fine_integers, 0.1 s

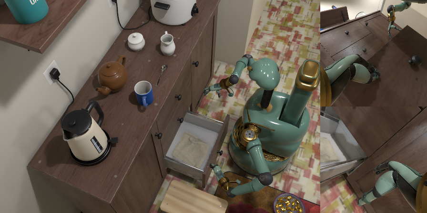R 373 -90 336, 13 4 -99, 96 25 13, 80, tips 13 -7 104, 18 85 105, 3 86 105. L 213 332 256, 58 -41 -71, -58 41 -71, 0, tips 12 -39 103, 18 -39 104, 6 -39 104. Camera 18 1059 2068, 30 -46 -84, -90 -42 -10
37315,-9034,33595,18684,24241,1677,7962,1267,-680,10430,1801,8524,10535,344,8559,10510,21315,33173,25630,-12051,23239,-9634,0,1210,-3897,10255,1812,-3866,10425,581,-3925,10406

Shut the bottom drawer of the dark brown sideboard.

37336,-9089,33567,18708,24239,1676,7931,1264,-673,10432,1797,8520,10536,313,8528,10505,23812,33222,25614,-12061,23224,-9631,0,1631,-5969,9122,1537,-2386,9620,449,-3329,9994
